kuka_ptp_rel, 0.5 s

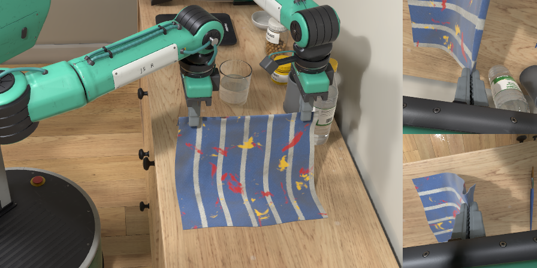R joints 91 0 -84 74 89 -96 28, 597 121 960, 0 0 -100, -72 69 0, 2. L joints 90 33 -82 64 82 -96 77, 759 290 959, 5 5 -100, -72 69 0, 2. Torso joints 566. Camera 1205 -696 1788, -44 62 -65, 79 62 5

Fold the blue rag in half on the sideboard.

R: PTP_REL {A1 5.54, A2 -0.86, A3 1.85, A4 -2.22, A5 4.52, A6 -3.33, A7 -0.64}
R: GRIP(0.8)
L: PTP_REL {A1 6.18, A2 -0.83, A3 -1.62, A4 -2.08, A5 3.59, A6 -3.74, A7 -0.98}
L: GRIP(0.6)
SET_torso({t1 -11.7})
